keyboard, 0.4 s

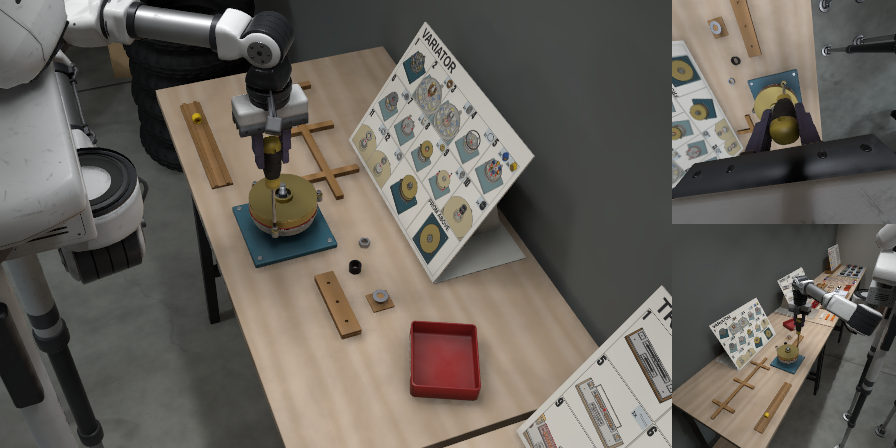R -82 897 1018, 0 100 0, -93 0 -36, 31. Base. Camera 1982, 2 72 70, 100 -3 0

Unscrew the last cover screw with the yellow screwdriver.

> d2 r9 q31 x31
